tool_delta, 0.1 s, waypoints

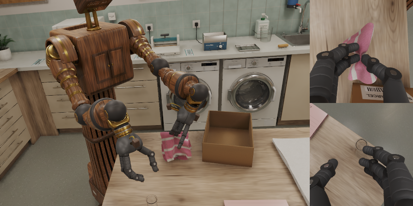R -100 612 651, 30 85 -43, -82 0 -58, 41, tips 0 -56 145, 23 12 147, 0 3 143, -23 11 147. L 40 671 977, -43 89 15, 20 -7 98, 0, tips 0 8 144, 23 -13 147, 0 -10 146, -23 -103 128. Camera 827, -4 47 88, 100 9 0

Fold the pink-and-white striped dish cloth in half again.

R500499500501500500499t500500500i500499500m500500500r500499500 L509488478503498502499t500496498i500500500m500507497r500501501
